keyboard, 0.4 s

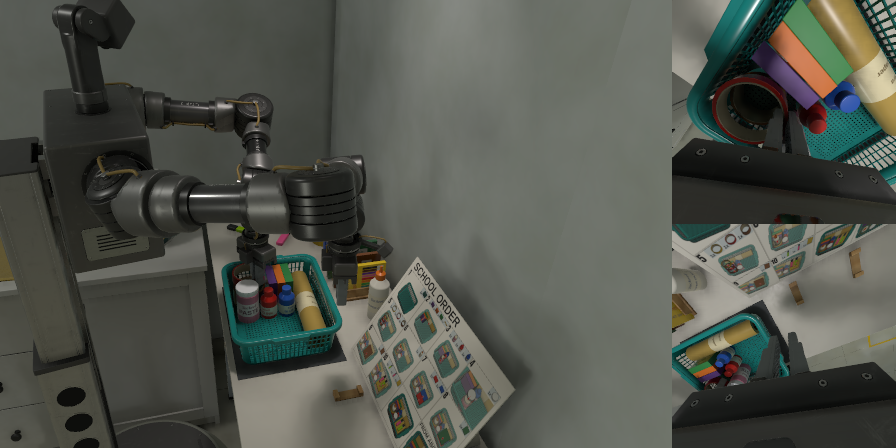R 41 717 914, 0 100 0, 6 0 -100, 13. L -176 875 1174, 0 100 0, 72 0 -69, 6. Base. Camera 1820, 2 51 86, 100 -4 0

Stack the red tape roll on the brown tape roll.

L> f17 s1 x6
